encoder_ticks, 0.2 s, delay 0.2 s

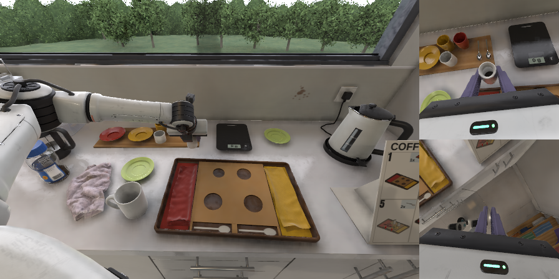R joints 66 77 -57 140 85 -98 78, 326 -302 148, 14 -5 -99, -31 -95 0, 10. L joints 93 53 -106 102 -130 70 -93, 600 338 102, 55 27 -79, 44 -90 0, 43. Torso joints 401. Base. Head 26 39. Camera 147 37 532, 70 34 -63, 44 -90 0
2801,2930,1394,3642,3020,931,2937,10,3103,2648,842,3208,570,2847,988,43,401,0,0,2048,2342,2491

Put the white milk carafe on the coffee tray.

2810,2928,1401,3641,3032,922,2937,10,3110,2549,828,3267,563,2932,1121,38,396,0,0,2048,2342,2491
